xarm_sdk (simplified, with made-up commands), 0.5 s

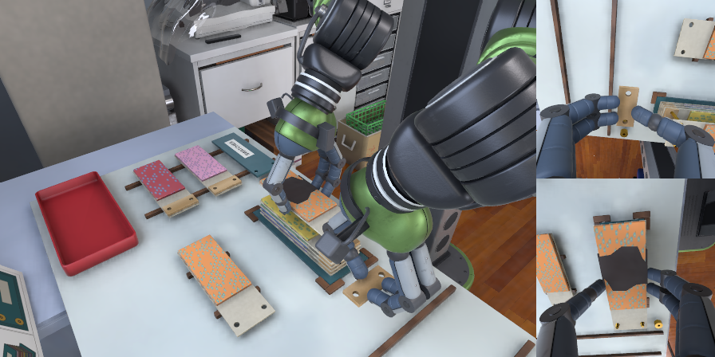R 461 141 91, 0 0 -100, -100 -1 0, 54, tips 0 -35 145, 12 35 146, -12 35 147. L 514 315 101, 0 3 -100, 1 -100 -3, 14, tips 0 16 129, 12 -15 131, -12 -16 131. Base. Camera 749 465 446, -46 -66 -60, -81 59 -3
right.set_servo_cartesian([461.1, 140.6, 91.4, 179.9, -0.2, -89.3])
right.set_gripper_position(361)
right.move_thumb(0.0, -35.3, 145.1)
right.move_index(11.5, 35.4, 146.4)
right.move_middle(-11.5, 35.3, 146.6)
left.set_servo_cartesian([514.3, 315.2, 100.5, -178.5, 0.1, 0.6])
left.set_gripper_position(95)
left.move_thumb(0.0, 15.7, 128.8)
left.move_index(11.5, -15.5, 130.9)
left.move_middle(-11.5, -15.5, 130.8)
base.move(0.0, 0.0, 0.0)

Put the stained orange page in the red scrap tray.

right.set_servo_cartesian([461.2, 140.7, 105.8, 179.9, -0.2, -89.2])
right.set_gripper_position(262)
right.move_thumb(0.0, -28.9, 144.2)
right.move_index(11.5, 30.8, 145.7)
right.move_middle(-11.5, 29.7, 145.9)
left.set_gripper_position(0)
left.move_thumb(0.0, 13.2, 127.6)
left.move_index(11.5, -13.2, 130.1)
left.move_middle(-11.5, -13.2, 130.0)
base.move(0.1, -0.1, 0.0)
